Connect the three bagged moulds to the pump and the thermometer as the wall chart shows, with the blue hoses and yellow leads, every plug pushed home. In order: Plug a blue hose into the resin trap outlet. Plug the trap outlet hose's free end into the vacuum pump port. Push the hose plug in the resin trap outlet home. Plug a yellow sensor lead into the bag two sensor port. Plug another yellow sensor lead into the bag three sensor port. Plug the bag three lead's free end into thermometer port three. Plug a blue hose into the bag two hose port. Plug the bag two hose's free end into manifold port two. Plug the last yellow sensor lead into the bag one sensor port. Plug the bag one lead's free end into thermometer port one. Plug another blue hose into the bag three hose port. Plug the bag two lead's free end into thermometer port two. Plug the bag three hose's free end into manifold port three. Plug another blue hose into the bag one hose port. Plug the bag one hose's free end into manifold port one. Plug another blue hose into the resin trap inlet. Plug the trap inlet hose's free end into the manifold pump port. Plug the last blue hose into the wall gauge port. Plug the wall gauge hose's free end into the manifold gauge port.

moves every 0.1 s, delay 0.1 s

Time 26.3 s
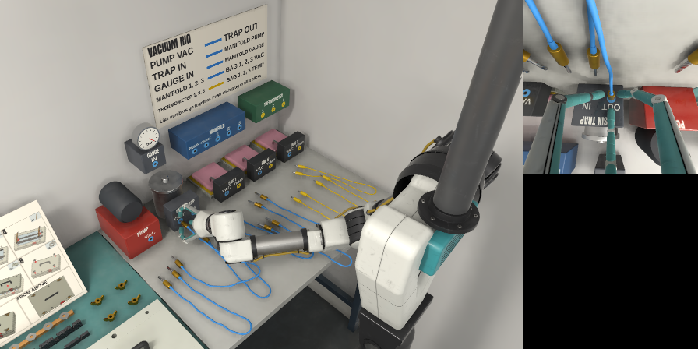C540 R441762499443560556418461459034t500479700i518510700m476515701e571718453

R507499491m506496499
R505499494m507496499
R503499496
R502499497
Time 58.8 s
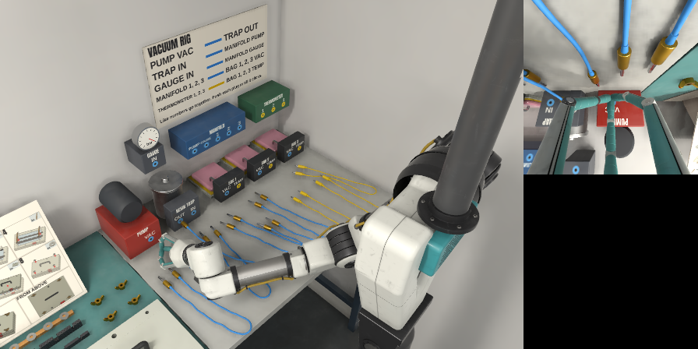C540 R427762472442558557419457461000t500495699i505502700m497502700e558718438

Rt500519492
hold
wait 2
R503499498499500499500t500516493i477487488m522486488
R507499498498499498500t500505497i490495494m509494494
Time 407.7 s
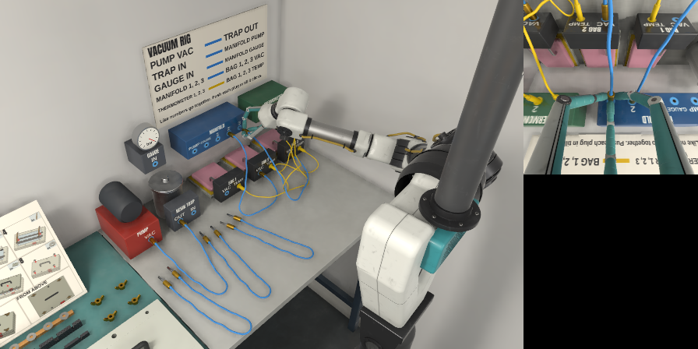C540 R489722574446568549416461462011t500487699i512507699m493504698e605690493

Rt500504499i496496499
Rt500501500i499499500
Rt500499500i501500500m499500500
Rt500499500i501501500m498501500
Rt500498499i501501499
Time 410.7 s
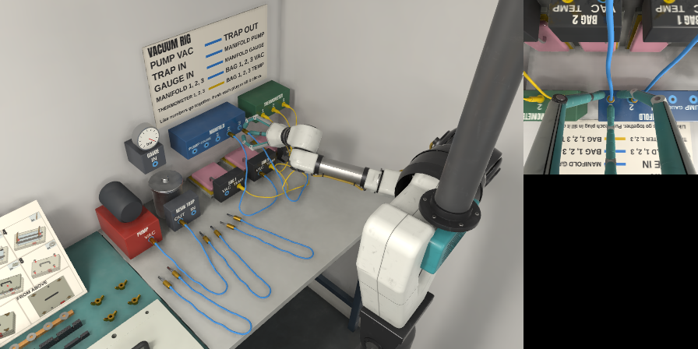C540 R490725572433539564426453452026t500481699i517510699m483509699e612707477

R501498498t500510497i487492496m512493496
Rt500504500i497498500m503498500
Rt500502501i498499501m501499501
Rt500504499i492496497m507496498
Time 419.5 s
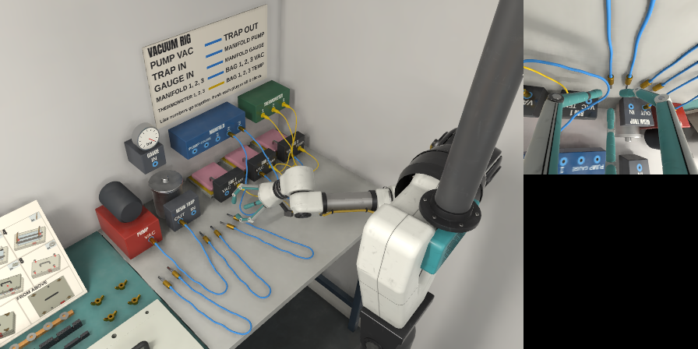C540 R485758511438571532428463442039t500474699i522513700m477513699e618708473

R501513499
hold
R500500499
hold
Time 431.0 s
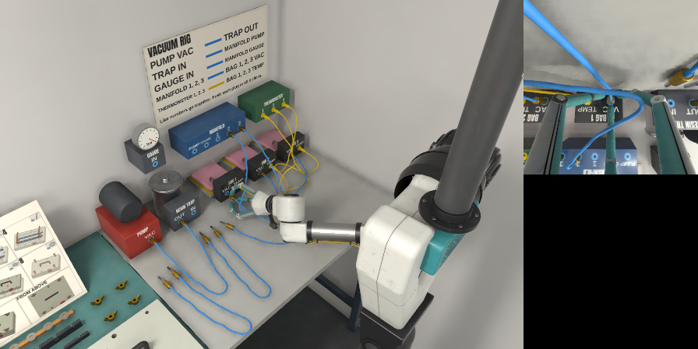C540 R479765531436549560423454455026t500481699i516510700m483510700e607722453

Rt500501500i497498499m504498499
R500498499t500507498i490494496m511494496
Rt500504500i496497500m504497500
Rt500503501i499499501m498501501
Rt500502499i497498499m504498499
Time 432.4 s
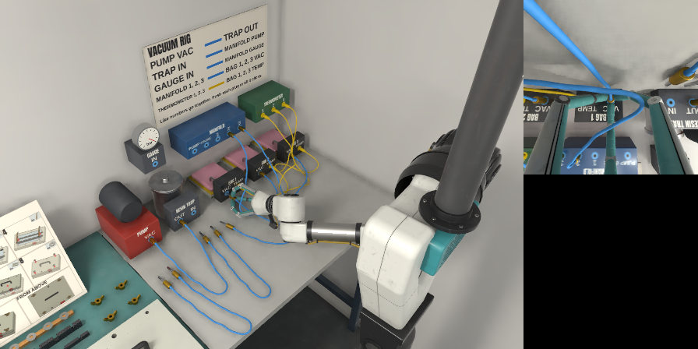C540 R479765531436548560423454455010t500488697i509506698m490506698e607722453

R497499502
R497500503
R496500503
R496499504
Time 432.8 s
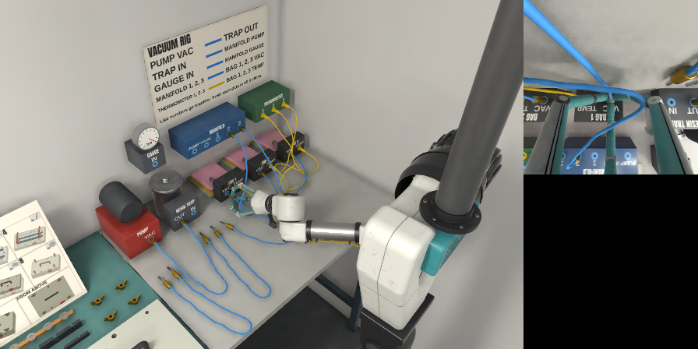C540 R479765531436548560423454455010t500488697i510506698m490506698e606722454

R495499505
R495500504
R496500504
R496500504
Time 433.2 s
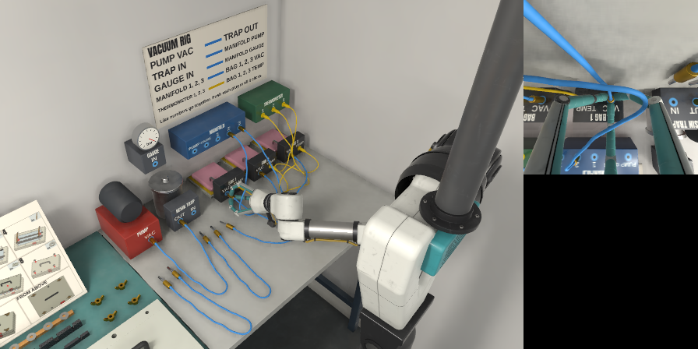C540 R478765532436548560423454455010t500488697i510506698m491505697e605722454

R495500505
R494500506
R494500507
R493500508
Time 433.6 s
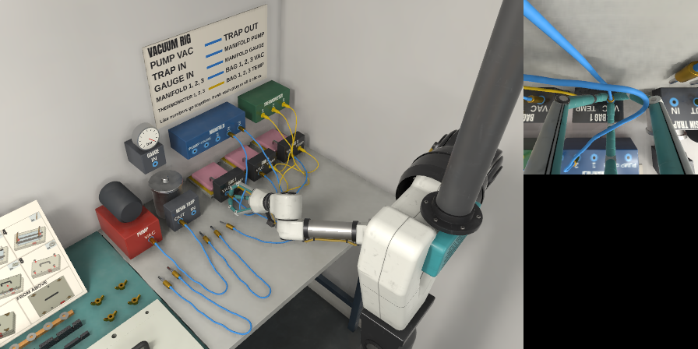C540 R477765533436548560423454455010t500488697i510505698m491505697e604722455

R493500508i468480482m530483485
R493500507
R494501507
R494501507
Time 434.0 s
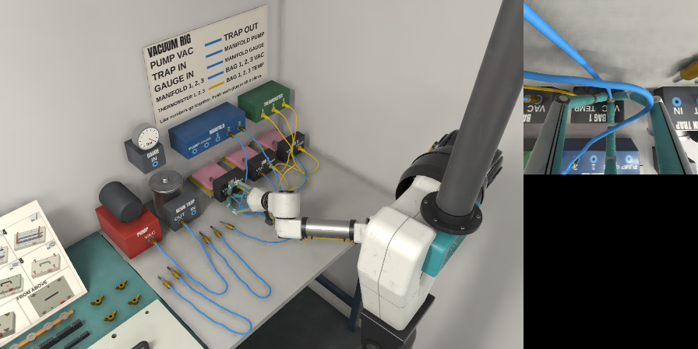C540 R476765534436548560423454455010t500488697i510505698m491505697e602722455

R495501506
hold
hold
Ri467482483m531482484
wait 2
R497501504
R498501502
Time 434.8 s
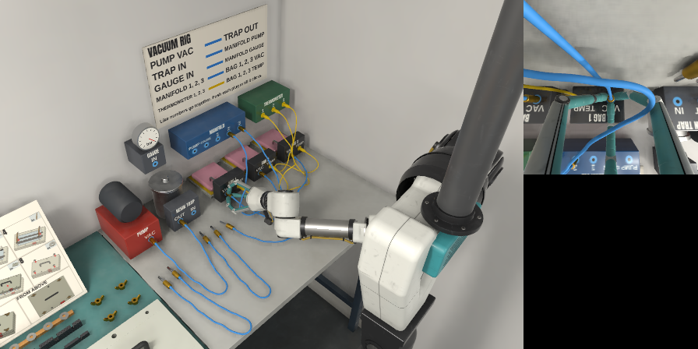C540 R475765535436548560423454455009t500488697i511505698m492505696e601721456

R499501500
R501500498
R502500497
R503500496
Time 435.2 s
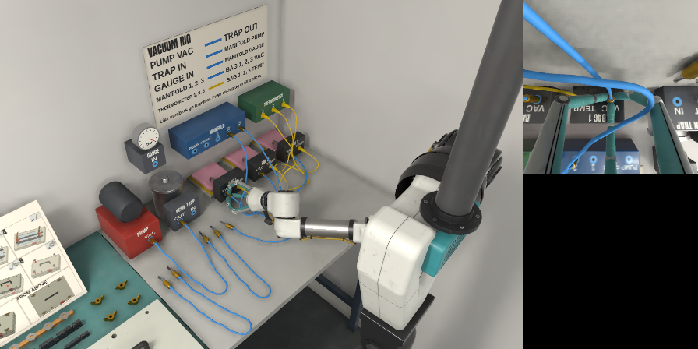C540 R475765535436548560423454455010t500488697i510506698m491505697e602722455

hold
R502500496
Ri469480482m532481482
R502500496
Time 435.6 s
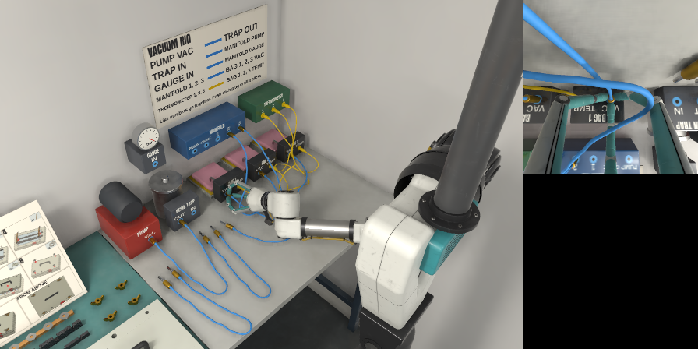C540 R475765534436548560423454455010t500488697i510506698m491505697e602722455

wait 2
R501500497t500518493i476483488m525486488
R500500499t500511496i484488493m517491493
Rt500504499i494496498m506497498
Rt500499500i500501500m499500500
Ri501501500m499501500
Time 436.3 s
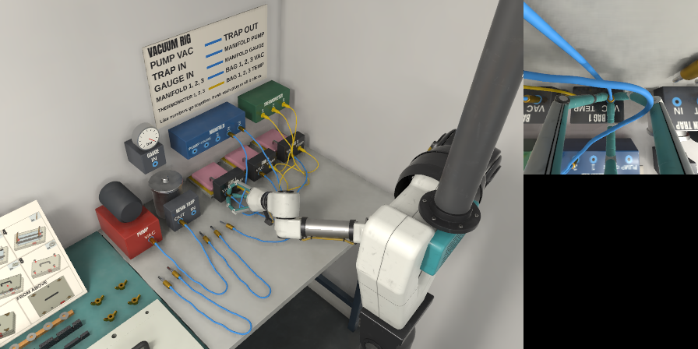C540 R475765534436548560423454455011t500487698i511507699m490506697e602722455

Rt500499500m499501500
Rt500499500i501500500m499500500
hold
hold
Rt500501500
Ri500500499
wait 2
R502494497498501498500t500499499i501500500m500500499
R505490494496501496500i502501500
R509486490493501493500t500499500m499501500
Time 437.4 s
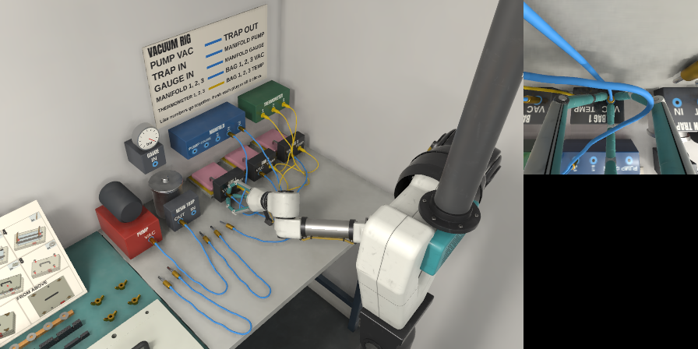C540 R476765534437549560423454456016t500486698i512508698m488507697e602722455

R511486486491500491500t500498500i502501500m497502500
R512489482491497490500t500495502i505502501m494503502
R512493478491493490500t500494502i505502501m494503502
R511497475492490491500t500493502i506503501m494504502
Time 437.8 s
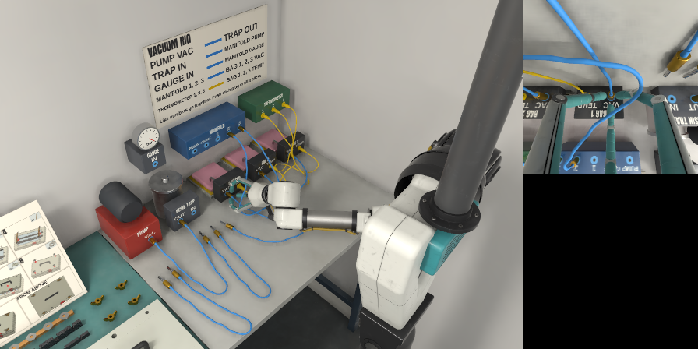C540 R479761531441559556419457459023t500483698i516509698m485509698e606718462

R510498472493488492500i503502501m497502501
R509498470495488494500t500496500i503502500m497502500
R508497470496489495500i502501500m498501500
R507495470497490496500m498501500
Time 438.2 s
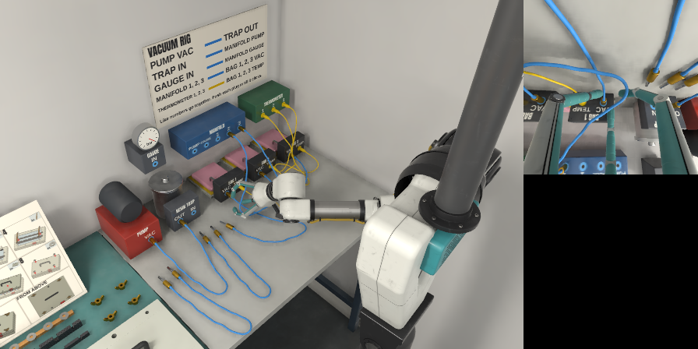C540 R483761522441568544420462453036t500475700i521512699m479512699e612714468

R506492472498491497500t500501500i499500500m501500500
R504485477t500505499i494497499m507496499
R500479481t500502500i499499500m502499500
R496478483t500502500i498499500m502499500
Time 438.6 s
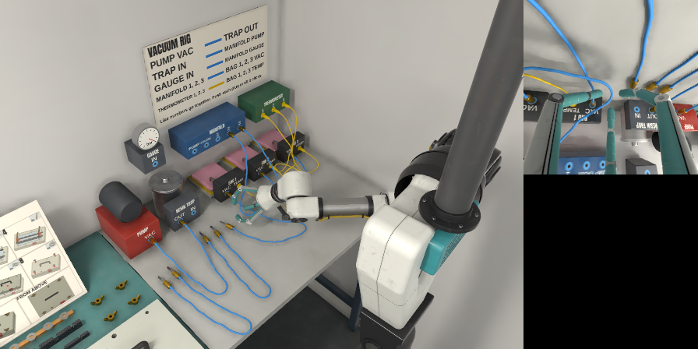C540 R485760513440571536424463446034t500476699i520512699m480512699e617711471

R492482484t500505499i494497499m505497499
R486491480500502500500t500499500i501500500m499500500
R482500479500504500500t500503499i496498499m505497499
R482508481500504500500t500500501i501500501m499500501
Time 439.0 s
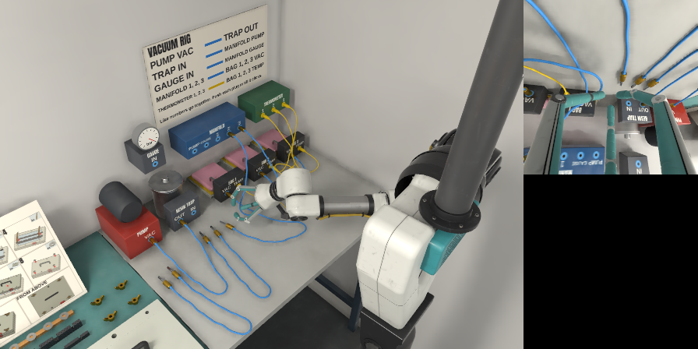C540 R483754507440572535424463446025t500480698i516510698m484509699e615711471

R487514487500504500500t500501500i498499500m502499500
R493517492t500505499i493496498m507496498
R498519496t500501500i499500500m501500500
R500517498t500504499i496498499m504498499
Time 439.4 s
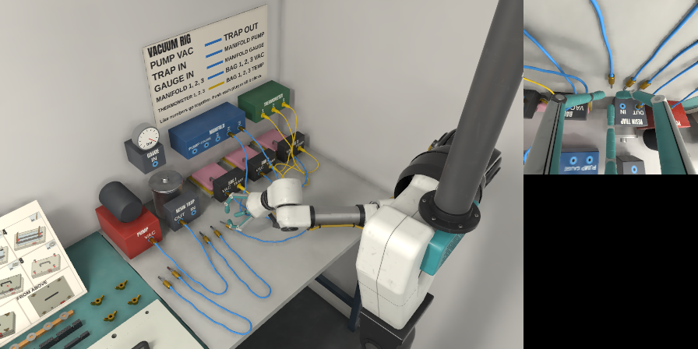C540 R478758503442572538422463449021t500482698i514508698m487508698e609716466

R501515499t500497501i505503502m494503502
hold
R500504499
Ri501500500
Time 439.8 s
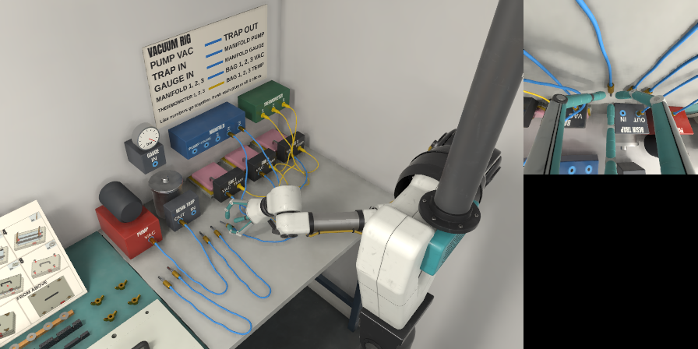C540 R478763502441572538422463450024t500481699i516509699m485509699e609717464

hold
hold
R500500499
R499502500
R498505500500499500500
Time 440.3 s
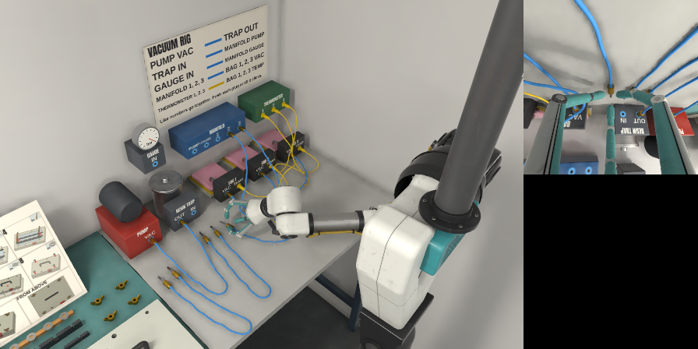C540 R478764503441572538422463450026t500480699i517509699m483509700e609717464

R498508501t500501500i499500500m501500500
R498509501t500503499i496498499m505497498
R498509501t500501500i499499500m501499500
R498507500t500502500i497498499m504498499
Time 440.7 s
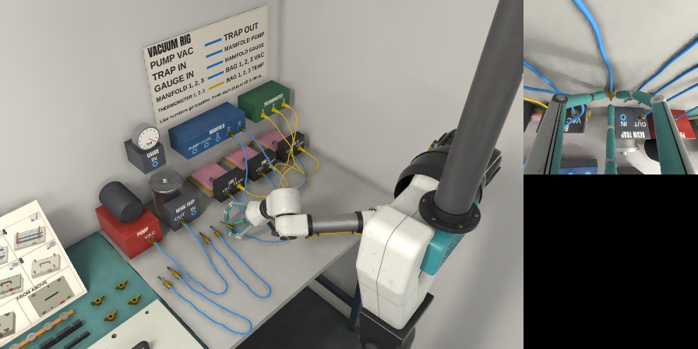C540 R477767503441572537422463449021t500482699i514508699m486508699e608717463

R499506499t500505499i493496498m507496498
R499504498t500500501i499500500m501500500
R500503498t500498501i503502501m496503501
Ri505502502
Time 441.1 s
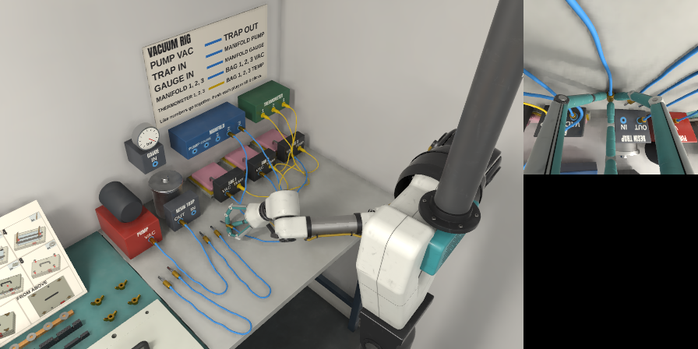C540 R477769503441572537423463449016t500484699i512508698m489506698e608717463

Rt500497501
Rt500501501i499499501m501499501
Rt500503501i497497501m503498501
Rt500504500i496497500m504498500
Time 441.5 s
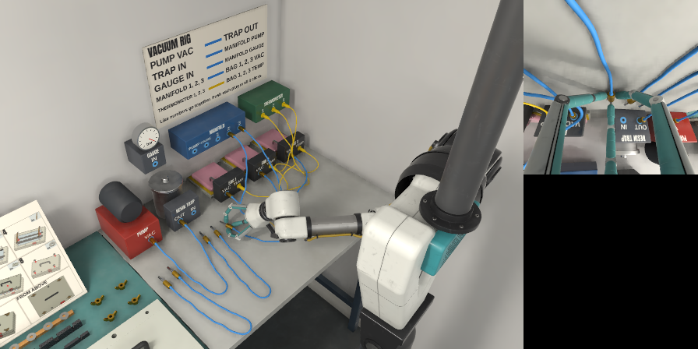C540 R477769503441571537423463449019t500485699i514509700m486508700e608717463

Rt500499500i500499500m505497500
Rt500503499i496496498m504498499
Rt500507498i491493496m507495497
hold
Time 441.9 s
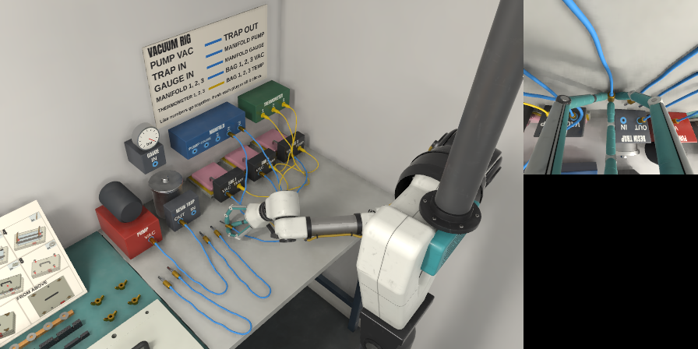C540 R477769504441572537423463449013t500487699i512508700m490506700e608718463

Ri491493496m506496497
hold
hold
R500499498
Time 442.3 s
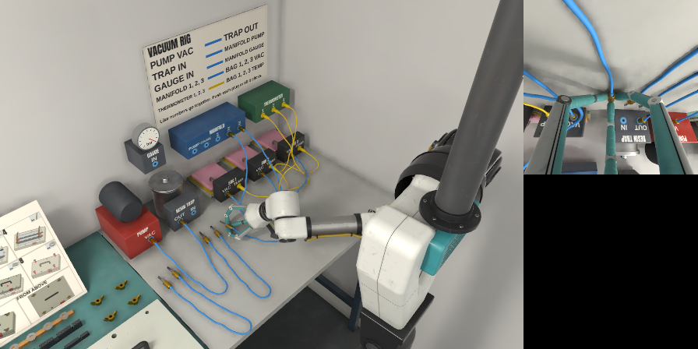C540 R477769504441572537423463449012t500488699i511508699m491506699e608718463

R500497498
R500493498i492492497
R500490498t500505499i494493498m505498498
R500487499t500504499i495494498m504499499
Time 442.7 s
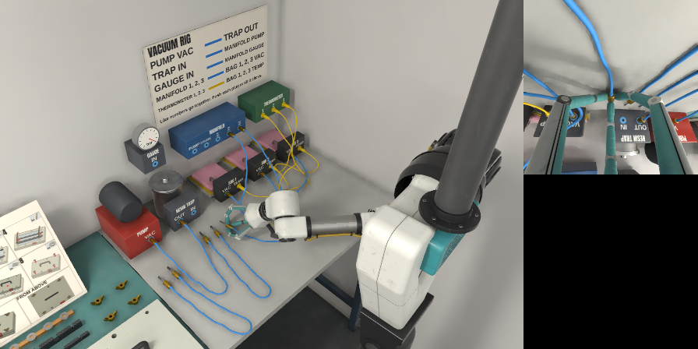C540 R477768503441572537422463449012t500487699i511508699m491505699e608717463

R500487499m503499499
R500489499
R501492499m503498499
hold
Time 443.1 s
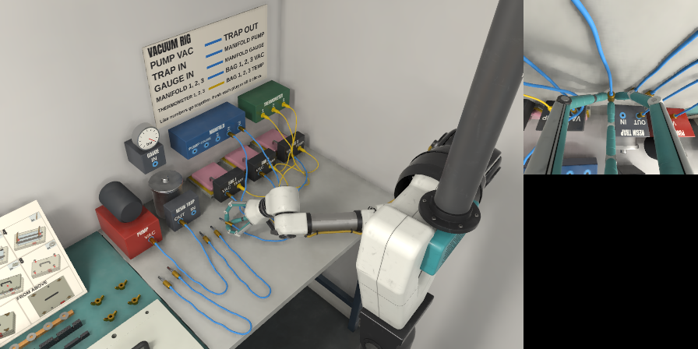C540 R477765503441572537422463449012t500487699i512508700m491506699e608717464

hold
R500498499
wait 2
R500492498
R500485499
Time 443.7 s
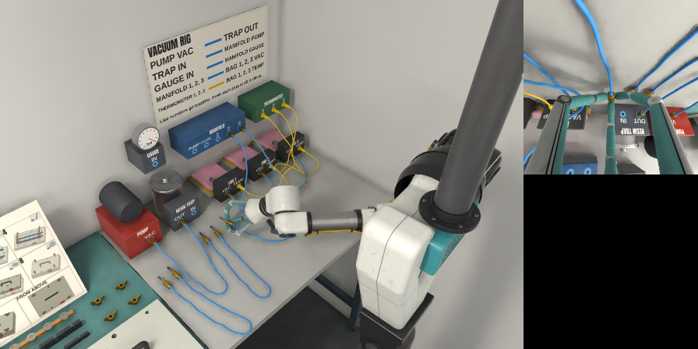C540 R477764503441572537422463449012t500487699i512508700m491506699e608717464

R500476501
R500471504500502500500
R500466508
R500464511500503500500
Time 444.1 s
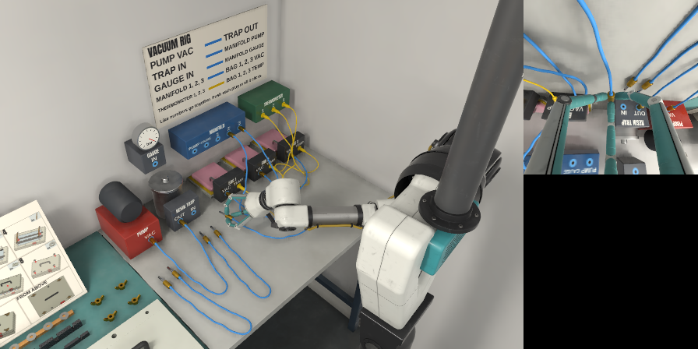C540 R477757504441572538422463450012t500487699i512508700m491506699e608715466

R501464515500503500500
R501465517500504500500
R502466520500504499500e496487519
R503466521500504499500
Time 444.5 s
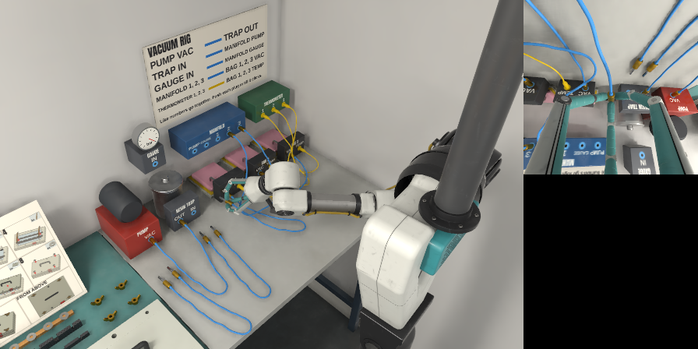C540 R477745510443572540420462453012t500487699i512508700m491506699e606713470

R504467523500503499500
R505468524500503500500t500505498m502498499
R506470526500503500500
R506471529500504500500
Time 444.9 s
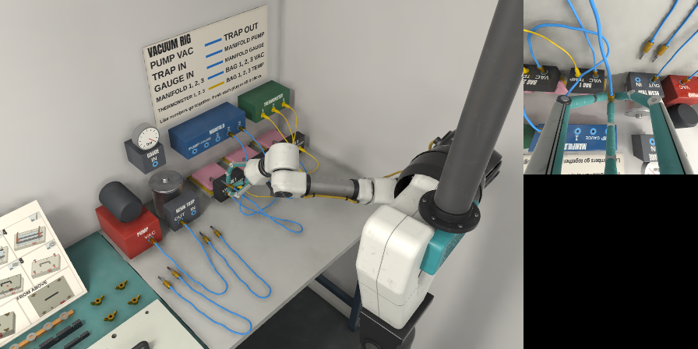C540 R478735518445572542418463456012t500487699i512508700m491505699e605709476

R505474530499504499500
R504477532500504499500
R504481533500503499500
R504484534500503500500
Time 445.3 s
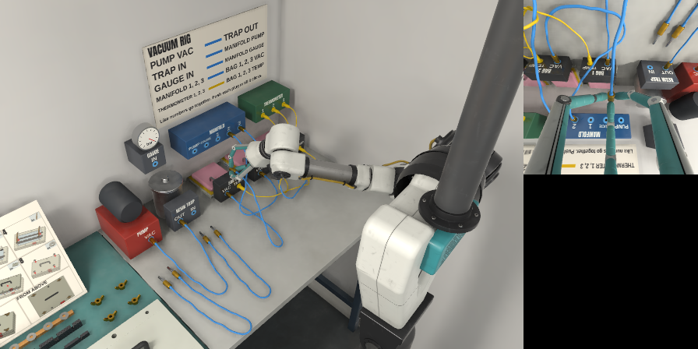C540 R480727529447573544416463459012t500487699i512508700m491505699e603704481

R503485536500503500500
R500488537
R494490536500502500500
R489493532
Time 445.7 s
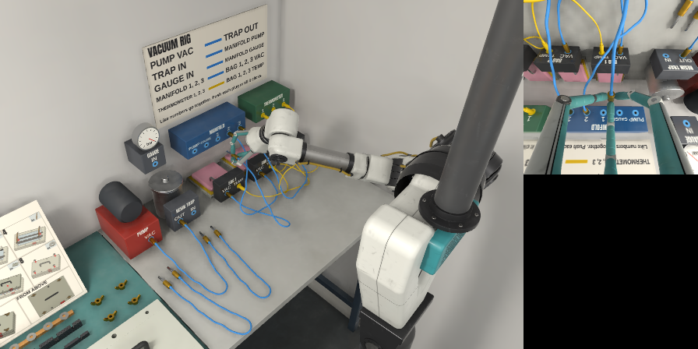C540 R481723541448573545415463462012t500487699i512508700m491505699e601700485

R485495527
R484497522
R485497517
R488497513t500506498i494493497m501499499
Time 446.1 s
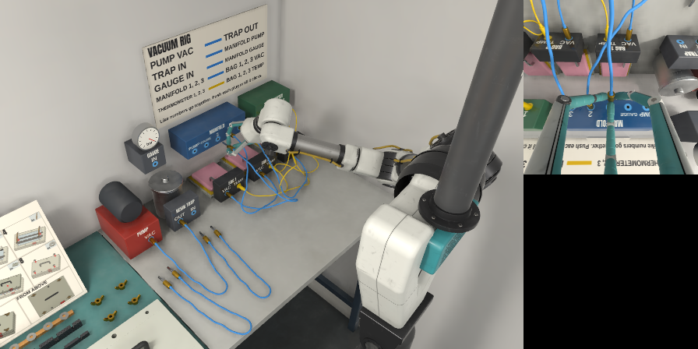C540 R476722551449573545415463463012t500487699i512508700m491505699e595697488

R493498507
hold
hold
hold
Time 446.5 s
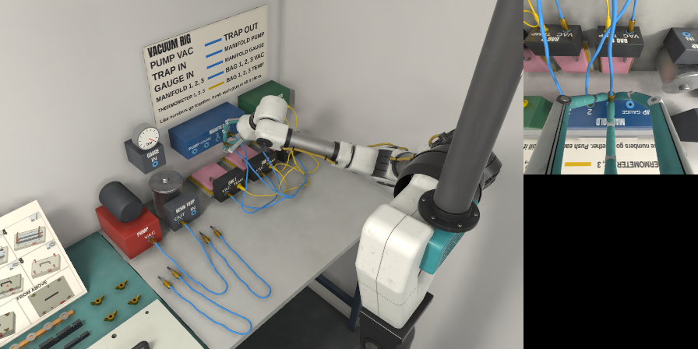C540 R474722554449573545415463463012t500487699i512508700m491505698e592696489

hold
hold
hold
hold
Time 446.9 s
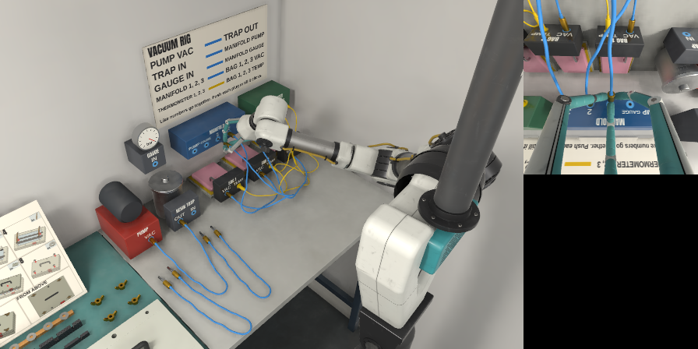C540 R474722554449573545415463463012t500487699i512508700m491505698e592696489

R500498500500498500500
R499499501501496500500
R499498502501496500500
R498499502
R498498501
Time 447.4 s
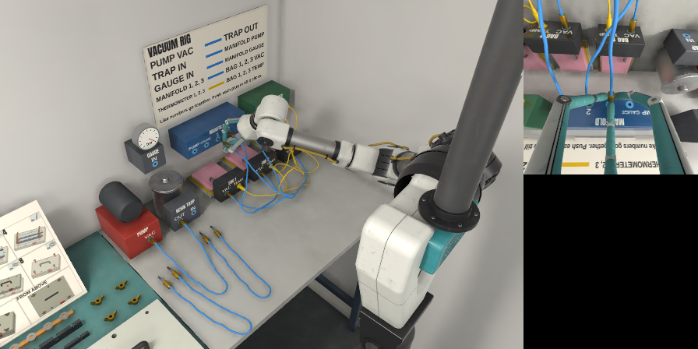C540 R473722554447573544416463460012t500487699i512508700m491505698e592696489

R498498501
R498498501
R497498501
R497499501
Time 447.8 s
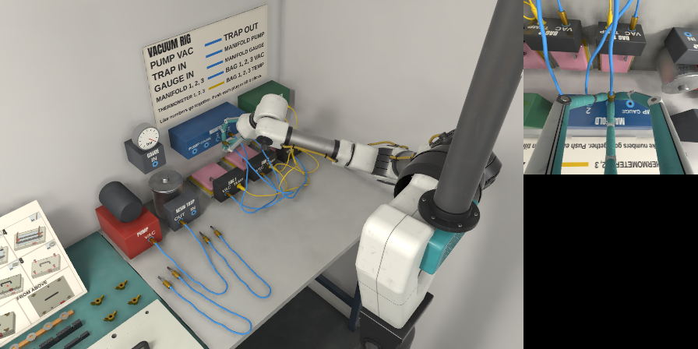C540 R473722555447572544416463459012t500487699i512508700m491505698e592695490

R497499501
R497498502t500504499i495494498m501500500
R497498502t500505499
R497498501i494493498m502499500
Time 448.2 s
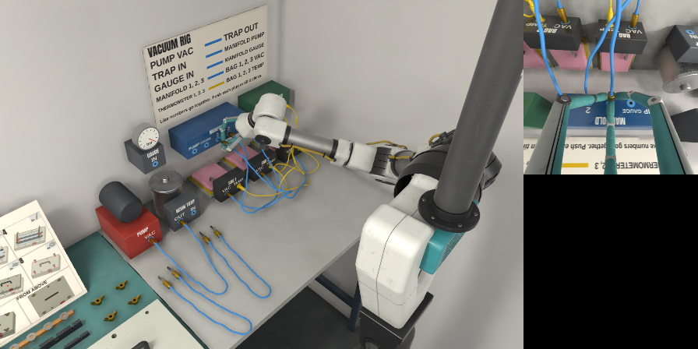C540 R472722556447572544416463459012t500487699i512508700m491505698e591695490

R497499500i494494498
Ri495494498m501500500
R499498499
Ri494493497
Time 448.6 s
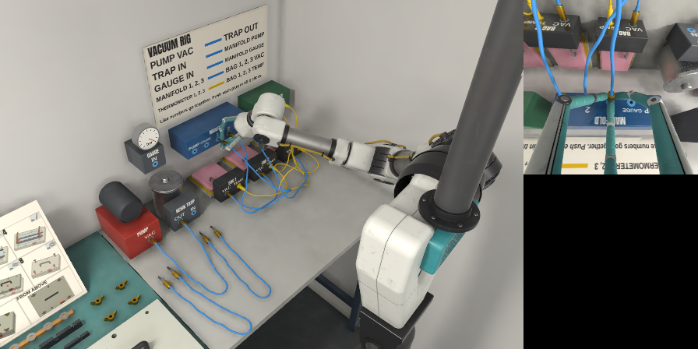C540 R471722557447573544416463459012t500487699i512508700m492505698e589694490

Rm501499499
hold
hold
Rt500503499i497497499
Rt500501500i500500501m500500501
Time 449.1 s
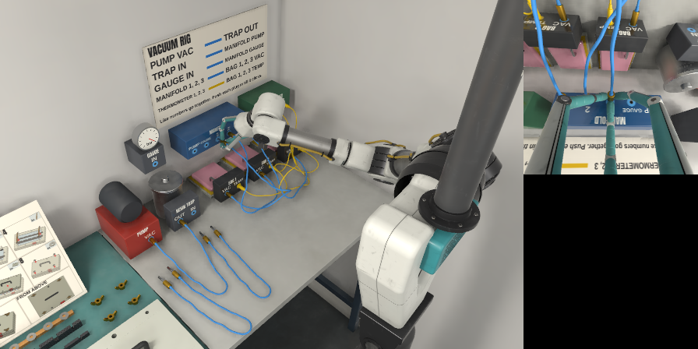C540 R471722557447573544416463459011t500487699i512507700m492504698e589694490

Rt500499500i501500500m499501501
R500499499t500498500i501501499m498501500
Rt500497500i501501499m497502500
Rt500497500i502501500m497502500
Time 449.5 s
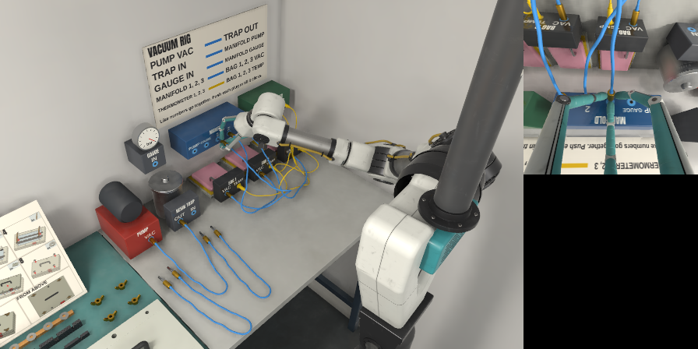C540 R471722557447572544416463459015t500485699i513509700m491505698e589694490

Rt500496500i504501500m495503501
Ri503501500m495503501
hold
hold
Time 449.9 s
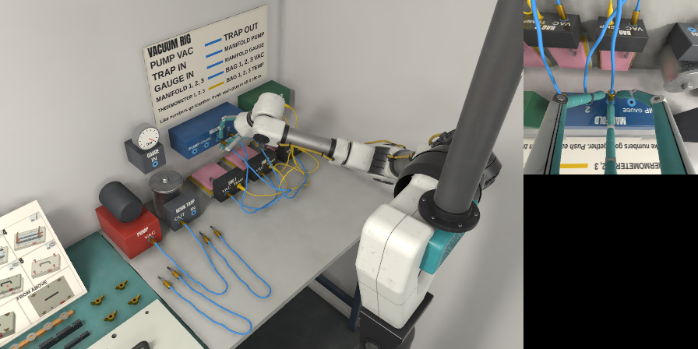C540 R471722557447572544416463459025t500481700i517510700m485509699e589694490

R500499498501500501500m499501500
R501500497503500503500m499501500
R502501496505501506500
R503502495507502508500
R503503495509502510500
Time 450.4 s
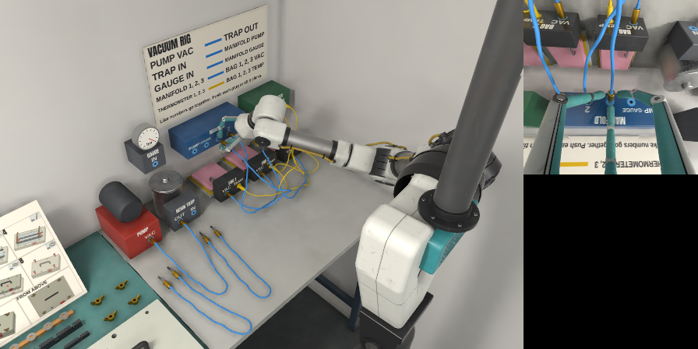C540 R471722557445570546417462459026t500481700i517510700m484509699e591696489

R503504495510502511500
R503505494511502512500
R503505494512502512500
R502505494511502511500
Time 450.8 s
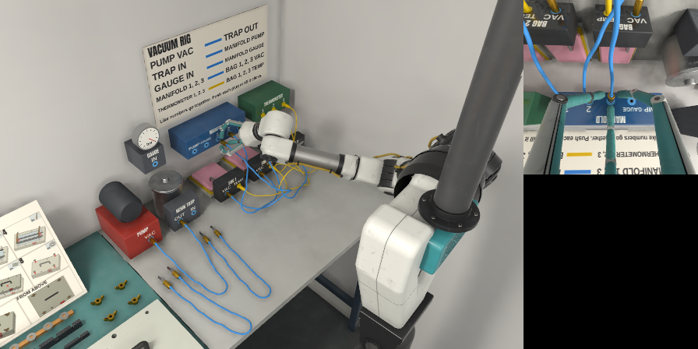C540 R471723556439558554421457457026t500481700i517510700m483510699e597702484

R502504495510502510500
R501504495509502509500
R502503496507502507500
R501502497505501505500
